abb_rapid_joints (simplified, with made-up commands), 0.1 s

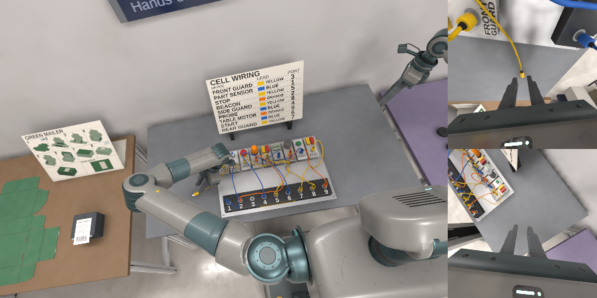R joints 81 59 -69 97 -79 93 -6, 601 -340 276, 0 30 -95, 71 -67 -21, 26. L joints 86 59 -118 116 -113 96 -10, 448 479 62, -16 52 -84, -96 -29 0, 27. Torso joints 777. Base. Camera 29 250 1163, 47 7 -88, -13 -98 -15
T_ROB_R: MoveAbsJ [81.3,58.8,-69.1,97.4,-79.2,93.0,-5.7], v10, fine, tool0;
T_ROB_R: g_MoveTo 26.5;
T_ROB_L: MoveAbsJ [86.3,58.5,-117.9,115.7,-113.0,95.7,-10.0], v10, fine, tool0;
T_ROB_L: g_MoveTo 26.6;
Set_torso [776.7];
Set_base [0.0,0.0,0.0];

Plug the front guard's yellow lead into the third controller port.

T_ROB_L: MoveAbsJ [85.2,59.0,-118.4,114.8,-114.3,94.3,-10.6], v50, fine, tool0;
